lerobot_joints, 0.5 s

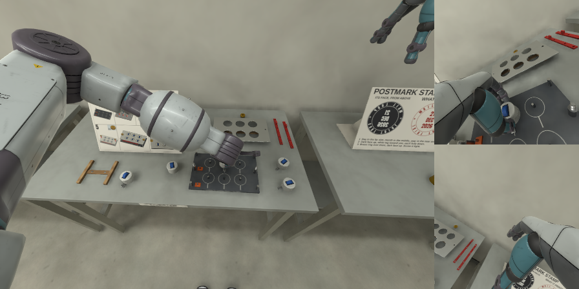R joints -2 121 18 103 -77 50 -152, 669 -466 491, 0 0 -100, 100 0 0, 119, tips 21 -14 152, 30 130 154, 6 130 155. L joints 105 23 -123 119 39 -77 122, 571 -16 51, 0 0 -100, -99 -15 0, 41, tips 21 -27 153, 30 -89 154, 6 -89 154. Torso joints 539. Base. Head 3 50. Camera 144 3 662, 64 3 -77, 4 -100 0
{"right_j1.pos": -1.6, "right_j2.pos": 121.2, "right_j3.pos": 18.3, "right_j4.pos": 103.3, "right_j5.pos": -77.0, "right_j6.pos": 49.8, "right_j7.pos": -152.4, "right_grip.pos": 100, "right_thumb_x.pos": 21.3, "right_thumb_y.pos": -13.6, "right_thumb_z.pos": 151.9, "right_index_x.pos": 30.0, "right_index_y.pos": 129.6, "right_index_z.pos": 153.6, "right_middle_x.pos": 5.7, "right_middle_y.pos": 130.3, "right_middle_z.pos": 154.5, "left_j1.pos": 105.4, "left_j2.pos": 22.6, "left_j3.pos": -123.3, "left_j4.pos": 118.7, "left_j5.pos": 38.6, "left_j6.pos": -77.3, "left_j7.pos": 121.8, "left_grip.pos": 34, "left_thumb_x.pos": 21.4, "left_thumb_y.pos": -27.3, "left_thumb_z.pos": 153.0, "left_index_x.pos": 30.0, "left_index_y.pos": -88.8, "left_index_z.pos": 154.5, "left_middle_x.pos": 5.7, "left_middle_y.pos": -88.6, "left_middle_z.pos": 154.2, "t1.pos": 538.7, "forward.pos": 0.0, "left.pos": 0.0, "turn_left.pos": 0.0, "pan.pos": 2.6, "tilt.pos": 50.0}

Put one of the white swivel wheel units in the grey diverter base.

{"right_j1.pos": -1.6, "right_j2.pos": 121.2, "right_j3.pos": 18.3, "right_j4.pos": 103.3, "right_j5.pos": -77.0, "right_j6.pos": 49.8, "right_j7.pos": -152.4, "right_grip.pos": 100, "right_thumb_x.pos": 21.2, "right_thumb_y.pos": -13.5, "right_thumb_z.pos": 151.9, "right_index_x.pos": 30.0, "right_index_y.pos": 129.5, "right_index_z.pos": 153.6, "right_middle_x.pos": 5.7, "right_middle_y.pos": 130.2, "right_middle_z.pos": 154.5, "left_j1.pos": 105.4, "left_j2.pos": 22.6, "left_j3.pos": -123.3, "left_j4.pos": 118.8, "left_j5.pos": 38.8, "left_j6.pos": -77.4, "left_j7.pos": 121.8, "left_grip.pos": 47, "left_thumb_x.pos": 21.5, "left_thumb_y.pos": -19.4, "left_thumb_z.pos": 153.1, "left_index_x.pos": 30.2, "left_index_y.pos": -97.5, "left_index_z.pos": 154.6, "left_middle_x.pos": 5.5, "left_middle_y.pos": -97.9, "left_middle_z.pos": 154.4, "t1.pos": 538.7, "forward.pos": 0.0, "left.pos": 0.1, "turn_left.pos": 0.0, "pan.pos": 2.5, "tilt.pos": 50.0}
